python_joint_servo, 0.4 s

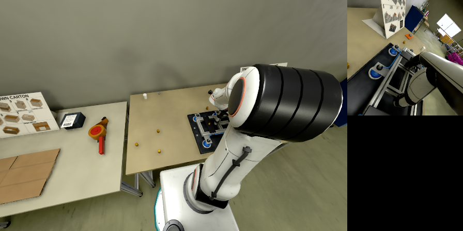R joints 26 3 133 -68 48 94, 414 -297 79, -1 0 -100, 1 -100 0, 113, tips 21 0 177, 34 134 178, 9 134 178, -15 61 80, -31 59 72. Torso joints 515. Base. Camera 15 141 726, 62 -12 -78, -19 -98 0
arm.servo_j([0.454, 0.049, 2.320, -1.194, 0.834, 1.633])
arm.gripper.move(0.113)
arm.move_thumb(0.021, 0.000, 0.177)
arm.move_index(0.034, 0.134, 0.178)
arm.move_middle(0.009, 0.134, 0.178)
arm.move_ring(-0.015, 0.061, 0.080)
arm.move_little(-0.031, 0.059, 0.072)
torso.move(0.515)
base.move(0.000, 0.000, 0.000)

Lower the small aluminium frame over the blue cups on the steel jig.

arm.servo_j([0.452, 0.045, 2.321, -1.191, 0.838, 1.628])
arm.gripper.move(0.119)
arm.move_thumb(0.021, -0.004, 0.177)
arm.move_index(0.034, 0.138, 0.178)
arm.move_middle(0.009, 0.138, 0.178)
arm.move_ring(-0.015, 0.062, 0.079)
arm.move_little(-0.030, 0.059, 0.073)
